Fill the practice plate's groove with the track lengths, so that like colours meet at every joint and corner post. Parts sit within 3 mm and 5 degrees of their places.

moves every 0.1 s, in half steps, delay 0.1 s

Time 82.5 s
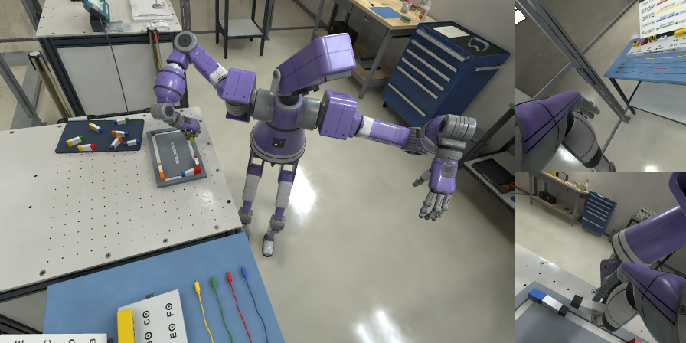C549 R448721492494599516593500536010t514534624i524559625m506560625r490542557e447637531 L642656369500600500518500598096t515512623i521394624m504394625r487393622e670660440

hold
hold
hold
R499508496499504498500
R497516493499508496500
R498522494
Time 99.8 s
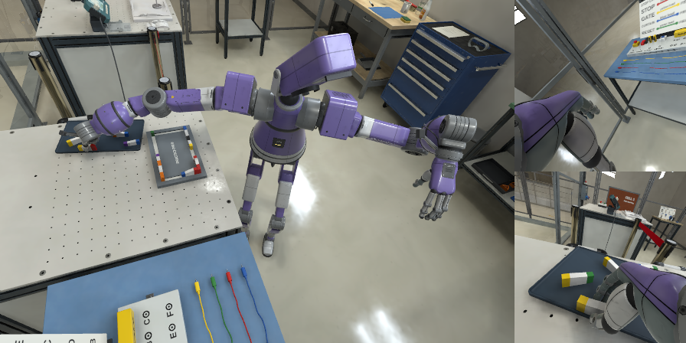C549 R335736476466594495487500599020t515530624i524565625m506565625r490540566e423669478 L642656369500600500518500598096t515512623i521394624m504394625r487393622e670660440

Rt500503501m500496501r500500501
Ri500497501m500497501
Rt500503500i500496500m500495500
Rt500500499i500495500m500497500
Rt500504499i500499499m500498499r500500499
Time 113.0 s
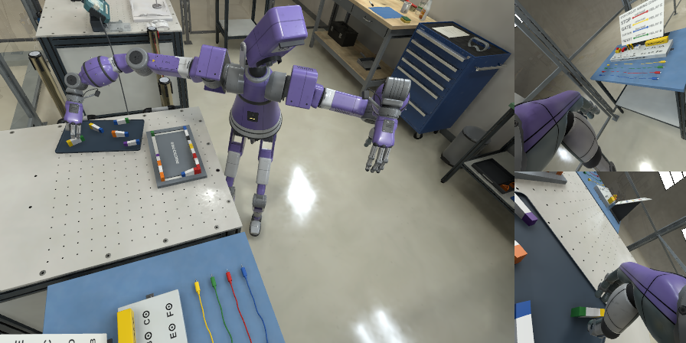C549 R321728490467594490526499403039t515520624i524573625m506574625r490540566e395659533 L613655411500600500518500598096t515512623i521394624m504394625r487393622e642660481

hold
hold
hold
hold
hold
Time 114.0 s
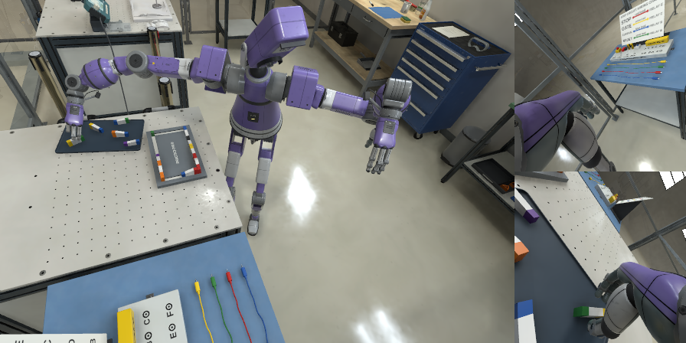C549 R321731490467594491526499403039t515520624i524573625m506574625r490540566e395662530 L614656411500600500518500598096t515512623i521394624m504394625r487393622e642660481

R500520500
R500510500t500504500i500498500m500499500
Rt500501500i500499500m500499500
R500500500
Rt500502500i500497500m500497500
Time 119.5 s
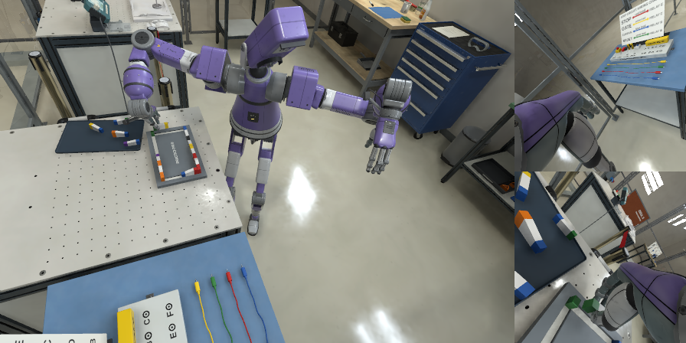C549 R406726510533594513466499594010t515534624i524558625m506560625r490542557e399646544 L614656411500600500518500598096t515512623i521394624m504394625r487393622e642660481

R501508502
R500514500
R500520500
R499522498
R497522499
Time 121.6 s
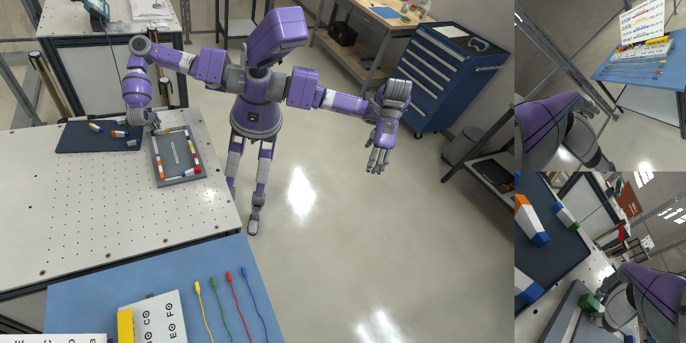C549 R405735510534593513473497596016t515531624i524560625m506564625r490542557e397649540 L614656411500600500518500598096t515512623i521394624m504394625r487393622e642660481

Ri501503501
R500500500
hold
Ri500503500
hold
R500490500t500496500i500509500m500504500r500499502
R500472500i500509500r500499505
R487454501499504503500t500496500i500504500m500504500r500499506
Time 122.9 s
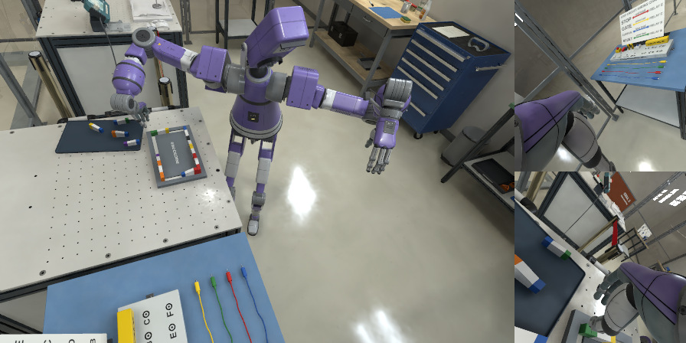C549 R389722510524597505488498599027t515526624i524568625m506568625r490540565e400644545 L614656411500600500518500598096t515512623i521394624m504394625r487393622e642660481

R373500503498534529500
R372502502501536530500
R375502503503534531500
R372502502503534531500
R380508501504532528500
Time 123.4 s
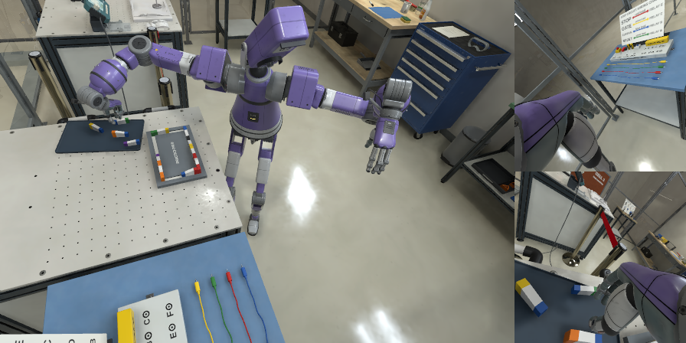C549 R355722511501600501520499598027t515526624i524568625m506568625r490540566e397650539 L614656411500600500518500598096t515512623i521394624m504394625r487393622e642660481

R393518500506528526500
R418528499506522521500
R446534499506516515500
R470528499504508509500
R487516499
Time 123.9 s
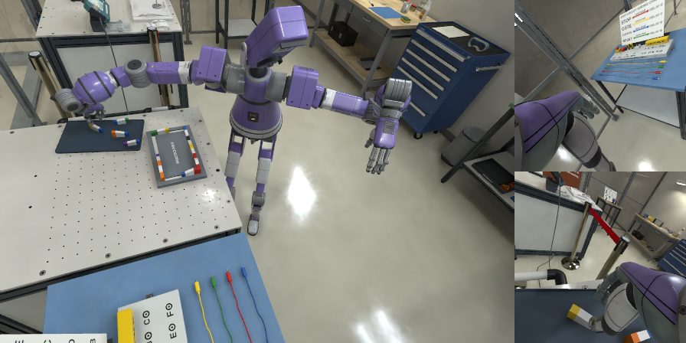C549 R334727511486599506540500592027t515526624i524568625m506568625r490540566e394665521 L614656411500600500518500598096t515512623i521394624m504394625r487393622e642660481

hold
hold
hold
R499510496
R500518496
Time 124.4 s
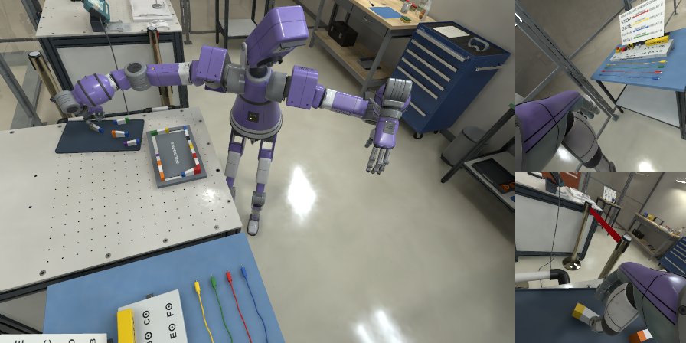C549 R333728511484599507540500592027t515526624i524568625m506568625r490540566e395667518 L614656411500600500518500598096t515512623i521394624m504394625r487393622e642660481

R500528496
R499532498t500503500i500498500m500498500
R500530500i499499500m500499500
R500520500t501507499i499497500m500498500r500501498
Rt500502500i500497500m500497500r500500501
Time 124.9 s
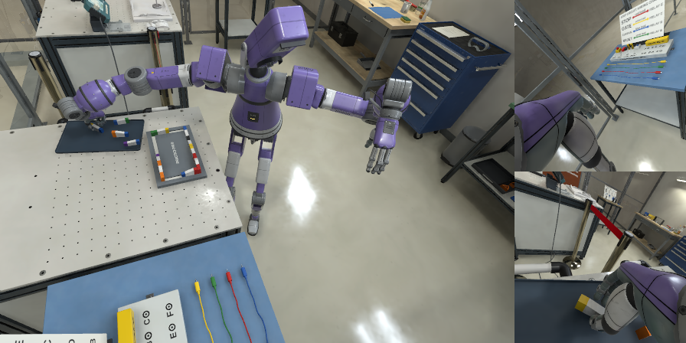C549 R333735510484599507540500592024t515528624i524567625m506567625r490540566e395671515 L614656411500600500518500598096t515512623i521394624m504394625r487393622e642660481

Rt500503499i500498500m500498500r500501500
R500500500t500499500i500499500r500500501
Rt500503500i500495500m500496500
hold
Ri500495500m500496500
Rt500503500i500495500m500496500
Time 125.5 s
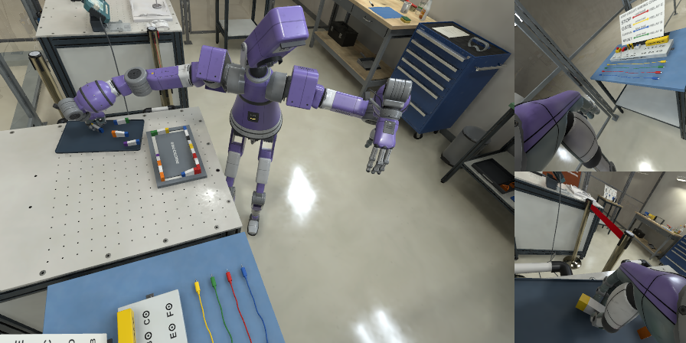C549 R332736510484599507540500592014t515533624i524561625m506562625r490541566e395671514 L614656411500600500518500598096t515512623i521394624m504394625r487393622e642660481

Rt500499500i500497500m500496500
Rt499500500i500499500m501500500
Rt500505499i499498499m500499499r500500499
Rt501509498i499498499m500499499r500500497
Rt501508498m499498499
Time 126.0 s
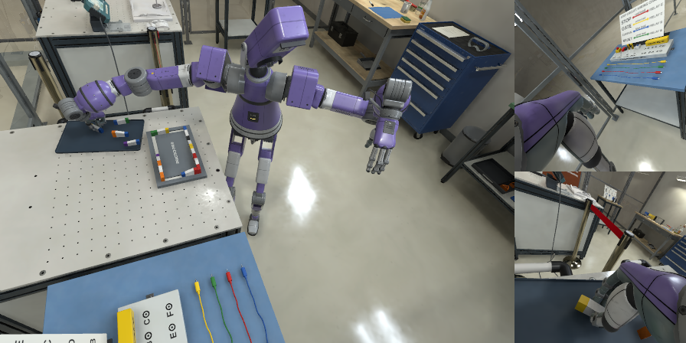C549 R332736510484599507540500592012t515532624i524559626m507560625r490541566e395671514 L614656411500600500518500598096t515512623i521394624m504394625r487393622e642660481

Ri500496499m500496499r500500497
Rr500500497
hold
Rr500500497
R500490500
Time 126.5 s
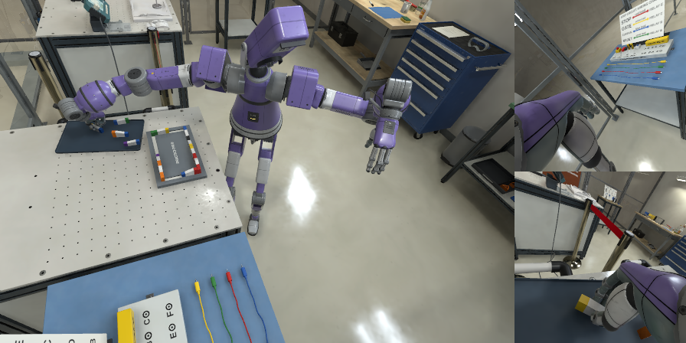C549 R332736510484599507540500592010t515534624i524558626m507559625r490541561e395671514 L614656411500600500518500598096t515512623i521394624m504394625r487393622e642660481

R500472500
R500448500t501507498r500501498
R501428502
R513424482500494500500
R533434451500486500500
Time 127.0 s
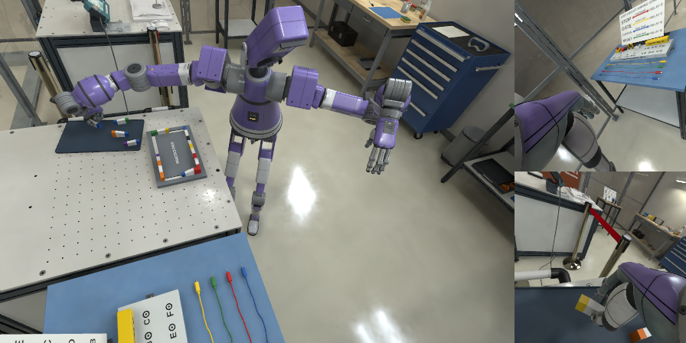C549 R332727510484599507540500592010t515534624i524558626m507559625r490541558e394667518 L614656411500600500518500598096t515512623i521394624m504394625r487393622e642660481

R543454434500480500500
R542476441499482498500
R533492453499484498500
R533498457499486498500e500496500
R532498460499486498500e499494498
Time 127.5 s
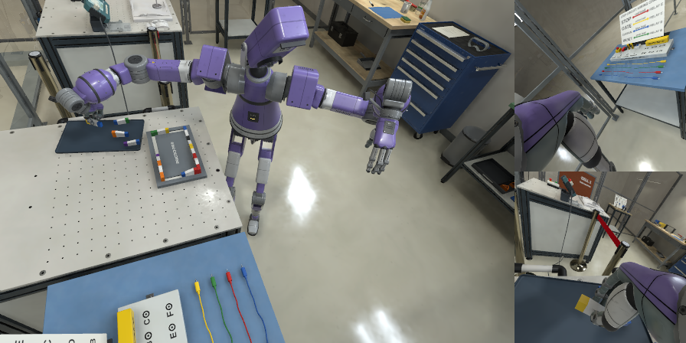C549 R341716497483598504526500596010t515534624i524558626m507559625r490542557e394662523 L614656411500600500518500598096t515512623i521394624m504394625r487393622e642660481

R540496453499484498500e499492496
R549498443500480500500e497492493
R558498437500476500500e498490488
R568500431501472497500e497490482
R584500423501466497500e498484473
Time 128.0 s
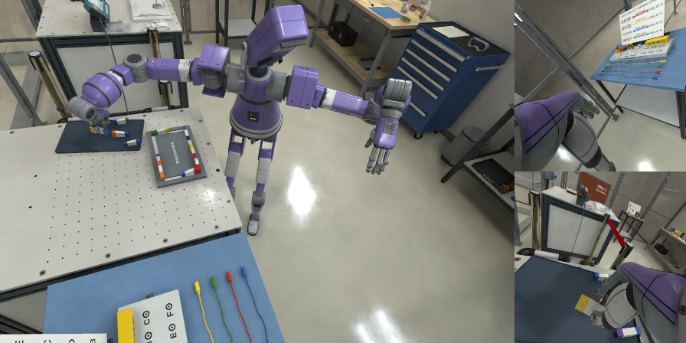C549 R353716484483598502510500599010t515534624i524558626m507559625r490542557e394659521 L614656411500600500518500598096t515512623i521394624m504394625r487393622e642660481

R597500418499462498500e500478466 Le502500499
R608498418499460498500e501478457
R608500425499460498500e503478452
R613500431501456497500
R616500439501456497500
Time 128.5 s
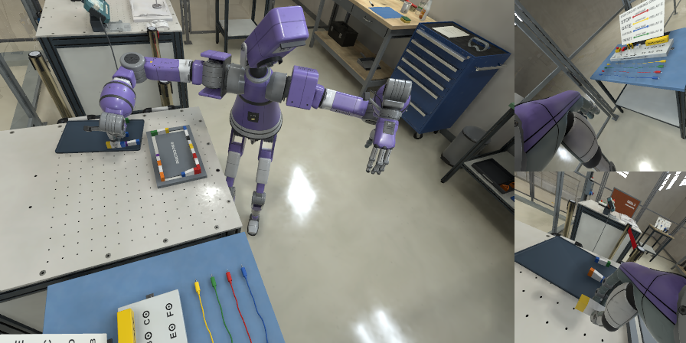C549 R378716464484599496477500597010t515534624i524558626m507559625r490542557e394654512 L614656411500600500518500598096t515512623i521394624m504394625r487393622e642660481

R622500445501454497500
R625500450501452497500
R624500459500452496500e521480432
R629502468500450496500
R632500475499448498500e534472421
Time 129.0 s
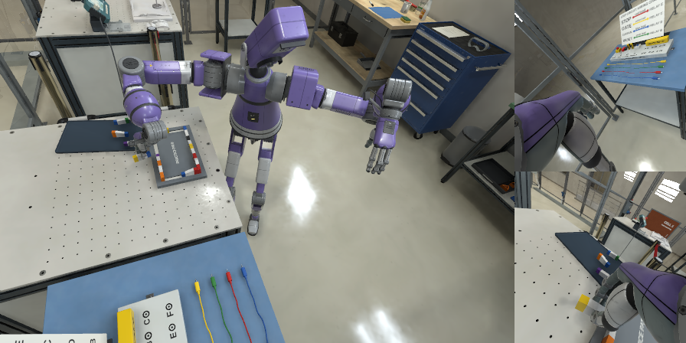C549 R409716450487599491439499579010t515534624i524558626m507559625r490542557e398651496 L614656411500600500518500598096t515512623i521394624m504394625r487393622e642660481

R627506486501448497500e538472421
R615508493501450497500e546480423
R591514497501462497500e537494439
R565526501501472497500e529506453
R537522501501484497500
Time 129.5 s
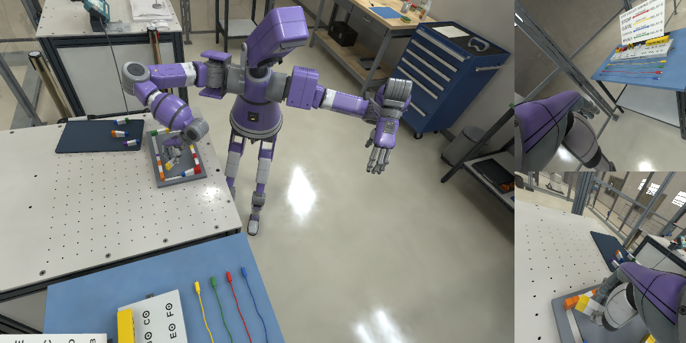C549 R439717447492599488412499547010t515534624i524558626m507559625r490542557e408645477 L614656411500600500518500598096t515512623i521394624m504394625r487393622e642660481

R513512501
hold
hold
hold
hold
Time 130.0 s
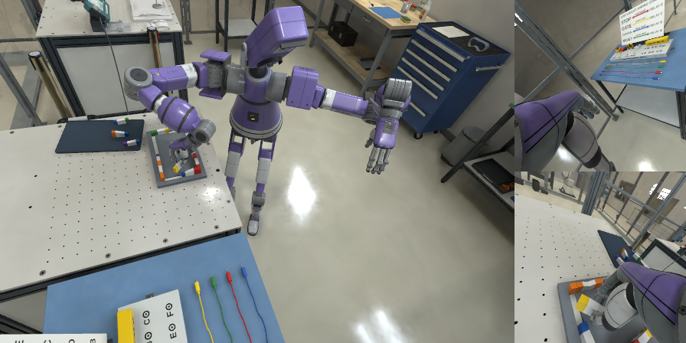C549 R444720447494599488409500541010t515534624i524558626m507559625r490542557e410647473 L614656411500600500518500598096t515512623i521394624m504394625r487393622e642660481

hold
R499498498
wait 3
B500501497
B500502490
B500503478
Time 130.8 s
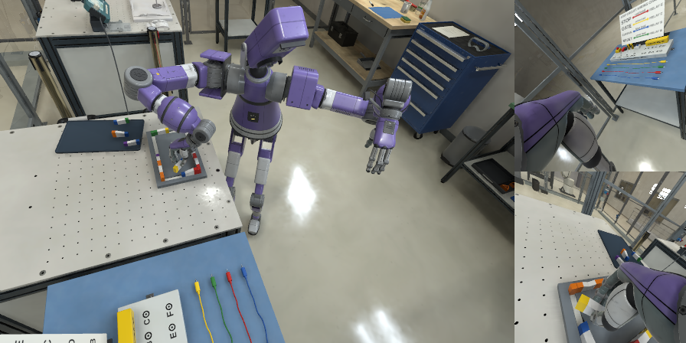C549 R444720447494599488409500541010t515534624i524558626m507559625r490542557e410646474 L613656410500600500518500598096t515512623i521394624m504394625r487393622e642660480

B500505466
B499507454
B499508445
B499510436
B500511428
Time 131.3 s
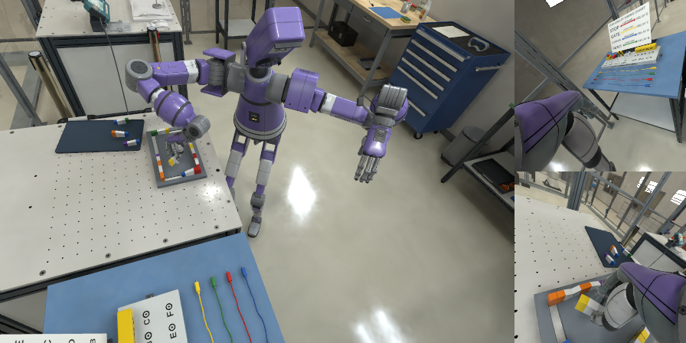C549 R437720458493599489415500553010t515534624i524558626m507559625r490542557e407646488 L601656399500600500531500595096t515512623i521394624m504394625r487393622e639660465

B500512423
B500512419
B499512418
B499512417
B499512420
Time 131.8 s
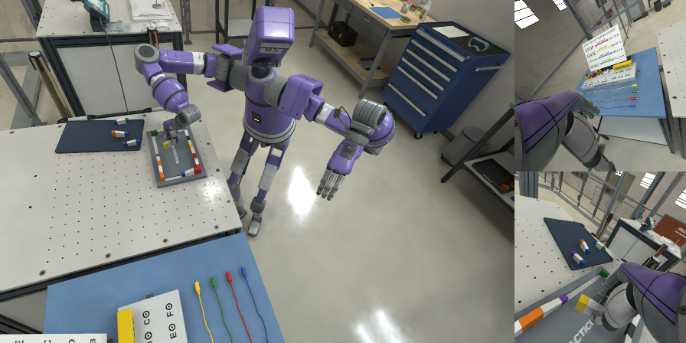C549 R428720482490599491433500574010t515534624i524558626m507559625r490542557e408646520 L570656381500600500556500583096t515512623i521394624m504394625r487393622e624660434

B500512424
B500511429
B500509437
B499508445
B499507455
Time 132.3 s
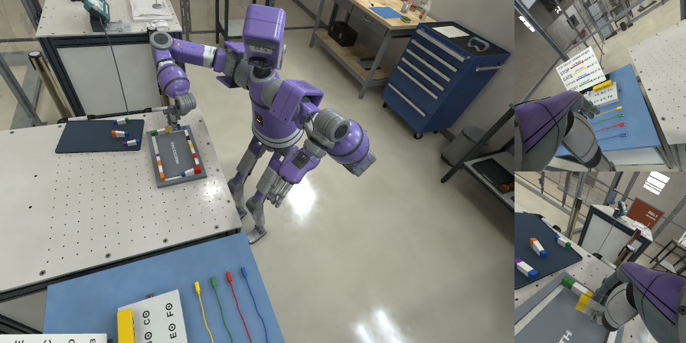C549 R426720507488599494454500589010t515534624i524558626m507559625r490542557e417646548 L536656372500600500576500565096t515512623i521394624m504394625r487393622e603660409

B499505467
B500503478
B500501490
hold
hold
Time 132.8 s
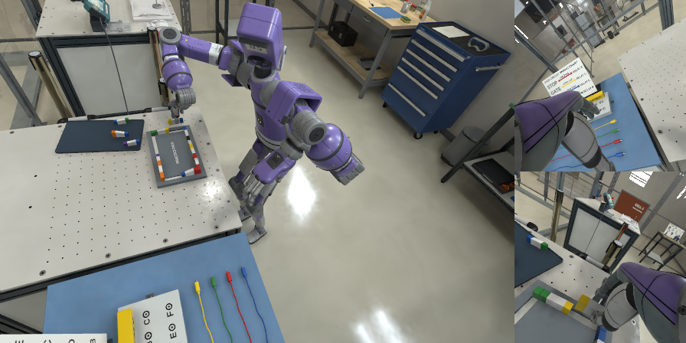C549 R428720517487599495464500593010t515534624i524558626m507559625r490542557e422646560 L522656371500600500582500557096t515512623i521394624m504394625r487393622e592660401

hold
hold
hold
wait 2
R500502500
R498506501503502501500
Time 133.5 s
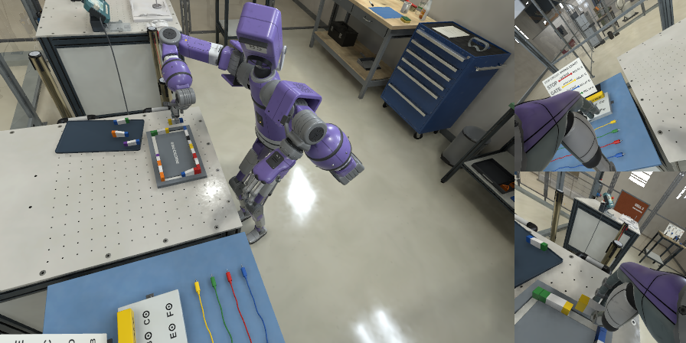C549 R428720517487599495464500593010t515534624i524558626m507559625r490542557e422646560 L522656372500600500582500557096t515512623i521394624m504394625r487393622e592660401

R499510503
R499512503504504500500
R499512503
R498512501504502500500
R498512501
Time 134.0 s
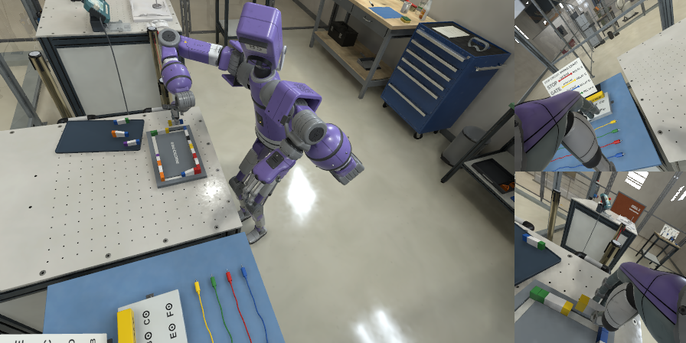C549 R427723518487599498466497594010t515534624i524558626m507559625r490542557e422648558 L522656372500600500582500557096t515512623i521394624m504394625r487393622e592660401

R500510500i499495498r500501500
R500510500
R500512500
R500512500
R500512500
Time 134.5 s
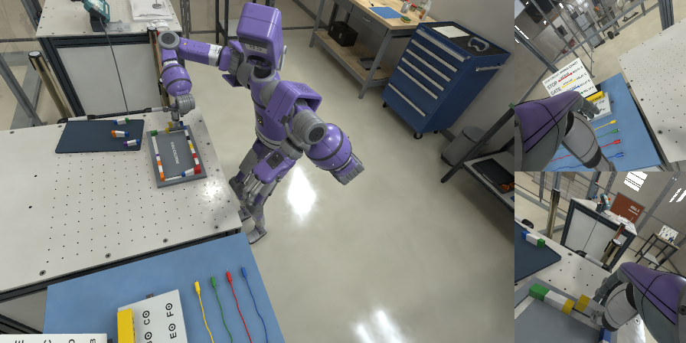C549 R427726518487599500467496594010t515533624i524558625m507559625r490543557e422650556 L522656372500600500582500557096t515512623i521394624m504394625r487393622e592660401

R500510500
R496510500
R493508498498500501500
R495508498497500503500
R500508500496500506500
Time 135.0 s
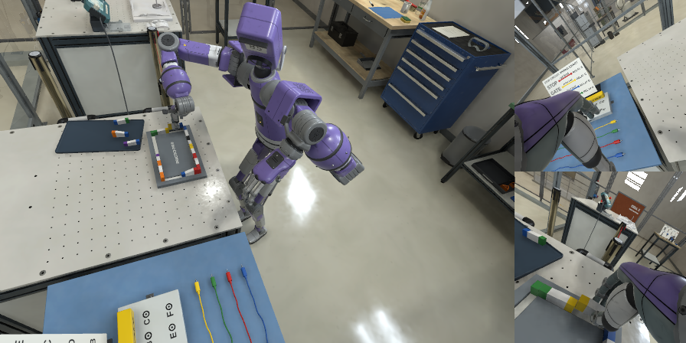C549 R426728518486599499467496594010t515533624i524558625m507559625r490543557e421651556 L522656372500600500582500557096t515512623i521394624m504394625r487393622e592660401

R503510501498500505500
R503512501
R502512499
R502512499
R501512502
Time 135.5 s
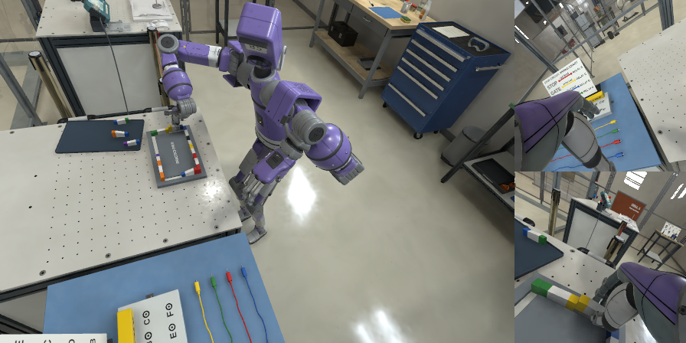C549 R426731518484599498467497594010t515533624i524558625m507559625r490543557e421653555 L522656372500600500582500557096t515512623i521394624m504394625r487393622e592660401

R501512502
R500512500
R500510500
R500506500
hold
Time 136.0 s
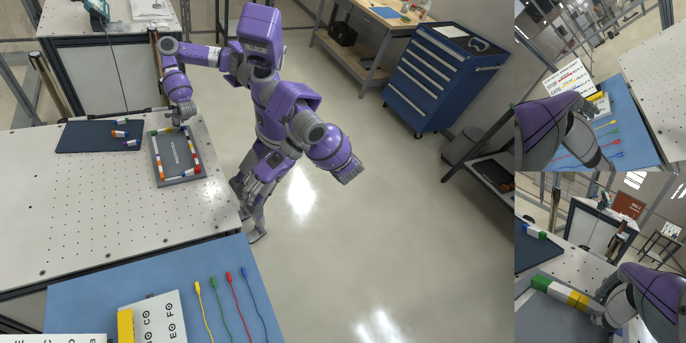C549 R427734518484599498467497594010t515533624i524558625m507559625r490543557e421655555 L522656372500600500582500557096t515512623i521394624m504394625r487393622e592660401

hold
Rt501505499i499497500m500497499
Rt500501500i500499500m500499500
Rt500499500i500501500m500501500
Rt500499500i500501499m500502500
Rt500498500i500502500m500502500
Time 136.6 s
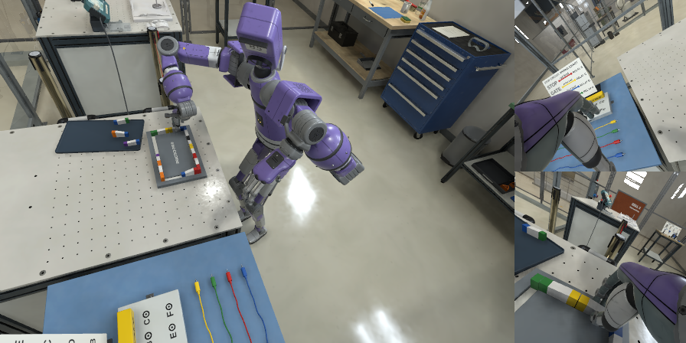C549 R427734518484599498467497594012t515532625i524559626m507559626r490543557e421655555 L522656372500600500582500557096t515512623i521394624m504394625r487393622e592660401

Rt500497500i500503500m500503500
hold
Rt500499500i500503500m500503500r500499503
Rr500499505
Rr500498506
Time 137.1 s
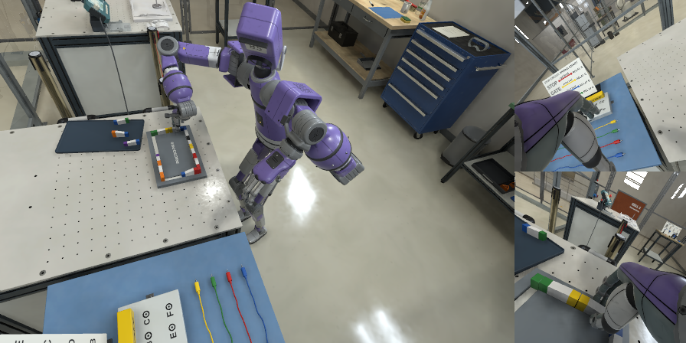C549 R427734518484599498467497594019t515529624i524562625m507563626r490542558e421655555 L522656372500600500582500557096t515512623i521394624m504394625r487393622e592660401

Rr500499505
Rr500499504
hold
hold
R500484500t500497500i500503500m499503500
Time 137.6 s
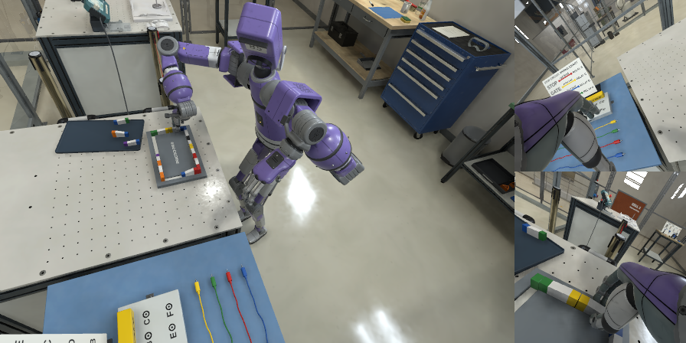C549 R427734518484599498467497594020t515529624i524564626m507564626r490540566e421655555 L522656372500600500582500557096t515512623i521394624m504394625r487393622e592660401

R497466499t500496500i500504500
R481450490501500497500m500503500
R462448478
R435458463502500493500e503468490
R414476449501500491500e501478474
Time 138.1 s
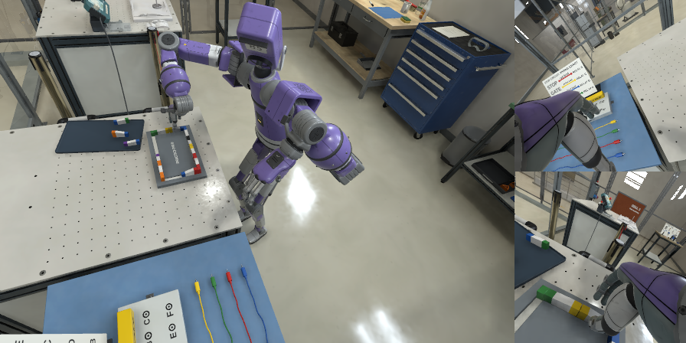C549 R423725516485599498467497594027t515526625i524567626m506568626r490540566e422650556 L522656372500600500582500557096t515512623i521394624m504394625r487393622e592660401

R401488441500500489500e499492458
R396496441500500489500
R394502442501500491500
R396504441501500491500
R409514447502500493500
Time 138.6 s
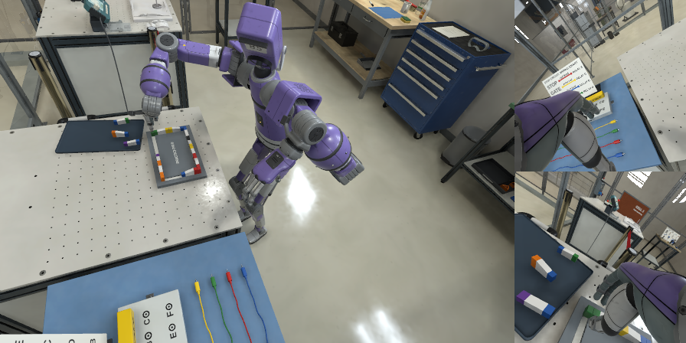C549 R398722502495600499467499594027t515526625i524568626m507568626r490540566e421648546 L522656372500600500582500557096t515512623i521394624m504394625r487393622e592660401

R423522454500500494500
R446530469
R467530480500498500500
R486520492
R495510498
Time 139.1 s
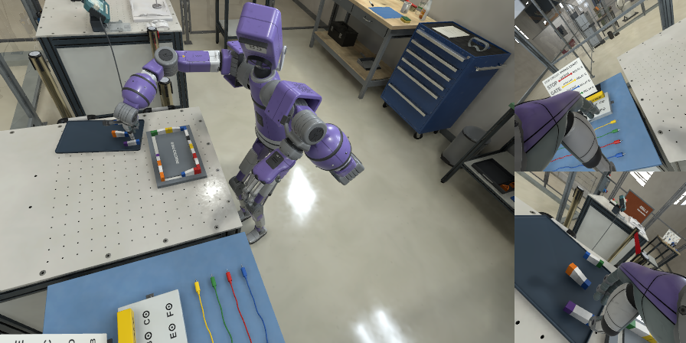C549 R381727492501600500467500594027t515526625i524568626m507568626r490540566e423655530 L522656371500600500582500557096t515512623i521394624m504394625r487393622e592660401

R498502501500500500500
hold
hold
R501510497
R501520497
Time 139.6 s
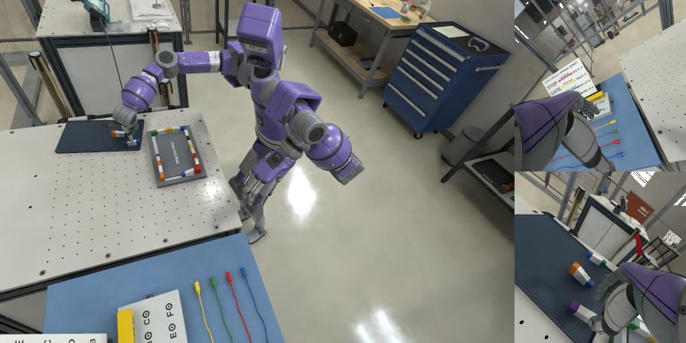C549 R381728491501600500467500594027t515526625i524568626m507568626r490540566e423656529 L522656372500600500582500557096t515512623i521394624m504394625r487393622e592660401

R502532499500498500500
R500536500t500504500i500496500m500496500
R500532500t500505499i499498499m500497499
R498520501t500509498i499496499m500496498r500500497
R500510500t500502500i500499500m500499500r499500500
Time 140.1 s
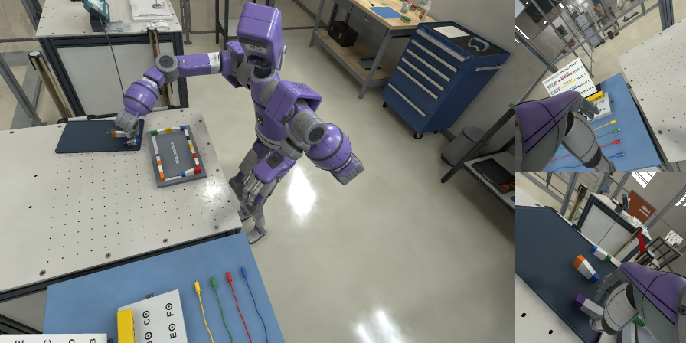C549 R381736491501600500466500594022t515528624i524565625m507565626r490540566e424660527 L522656372500600500582500557096t515512623i521394624m504394625r487393622e592660401

Rt500504500i500497500m500498500r500500499
Rt500503500m500497500r500501497
Rt500499500i500499500m500499500r500500501
Rt500503499i500498499m500498499r500500501
Rt500504499i500497500m500497500r500500498
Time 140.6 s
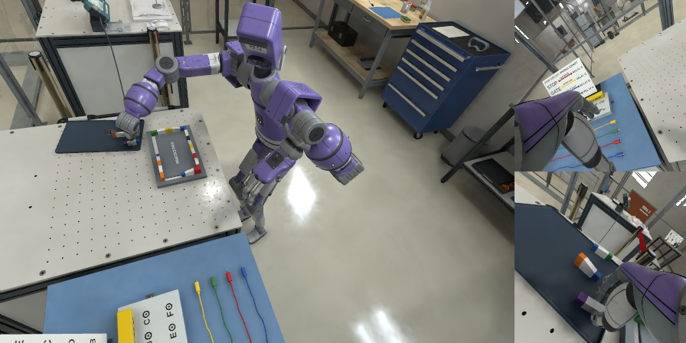C549 R381737491501600500466500594014t515534624i523562625m507562625r490541563e424661527 L522656372500600500582500557096t515512623i521394624m504394625r487393622e592660401

Rr500500497
Rm500498500
Rt501505499i499497499m499497499r500500497
hold
R500498500
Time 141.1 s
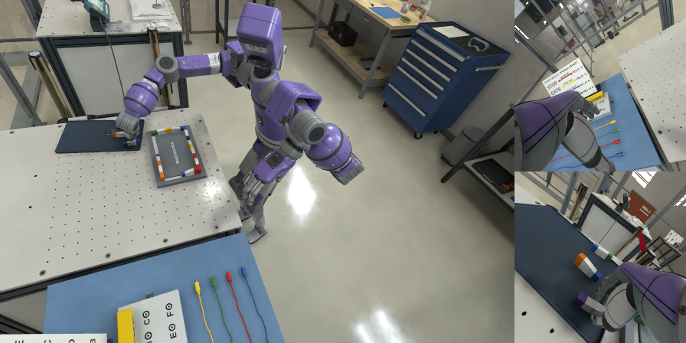C549 R381737491500600500466500594011t515534624i524561625m507561625r490540561e424661527 L522656372500600500582500557096t515512623i521394624m504394625r487393622e592660401

R500482500r500501498
R500462500500498500500t500505499
R507442497500488500500
R516436496500476500500
R531448490500452500500
